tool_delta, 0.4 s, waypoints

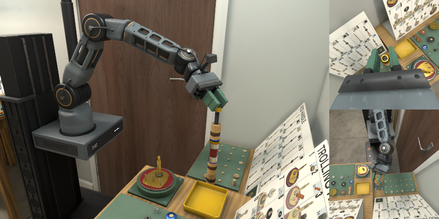R 162 238 655, 49 56 -67, -81 0 -58, 25. Base. Camera 567, 0 37 93, 100 -1 0

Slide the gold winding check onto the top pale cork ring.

R495499504500500500475 B500500500
